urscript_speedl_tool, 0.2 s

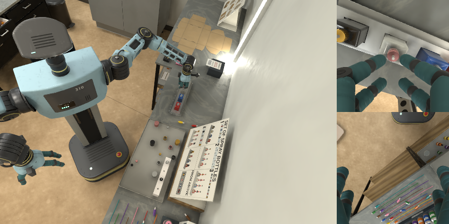R -369 799 190, 0 100 0, 85 0 52, 112, tips 19 -66 131, 19 66 131, -19 66 131, -19 -66 131. L 239 1098 863, 0 100 0, 4 0 -100, 17, tips 19 16 131, 19 -17 131, -19 -16 131, -19 16 131. Base. Camera 1198, 11 86 50, 99 -13 0

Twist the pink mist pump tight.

speedl(in_tool([0.000, 0.000, 0.000, 0.00, 0.00, 0.00]), a=5) # right
rq_move(0) # right
set_thumb([0.000, 0.000, 0.000]) # right
set_index([0.000, 0.000, 0.000]) # right
set_middle([0.000, 0.000, 0.000]) # right
set_ring([0.000, 0.000, 0.000]) # right
speedl(in_tool([0.012, 0.037, -0.001, -0.04, 0.01, -2.08]), a=5) # left
rq_move(216) # left
set_thumb([0.000, 0.000, 0.000]) # left
set_index([0.000, 0.000, 0.000]) # left
set_middle([0.000, 0.000, 0.000]) # left
set_ring([0.000, 0.000, 0.000]) # left
set_base([0.000, 0.000, 0.00])
